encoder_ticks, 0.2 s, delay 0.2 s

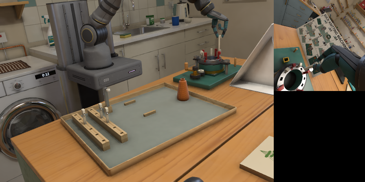R joints -21 36 35 77 -47 41 42, 489 395 1060, 3 0 -100, 87 50 3, 2, tips 13 28 104, 14 48 106, 5 37 54. Torso joints 589. Base. Camera 1102 -629 1264, -72 59 -36, 66 75 -9
1807,2462,2441,2921,1514,2514,2520,2,13,28,104,14,48,106,5,37,54,589,0,0,2048

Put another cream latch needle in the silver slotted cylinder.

1790,2478,2417,2941,1490,2475,2553,0,14,35,102,15,40,103,5,37,54,589,0,0,2048
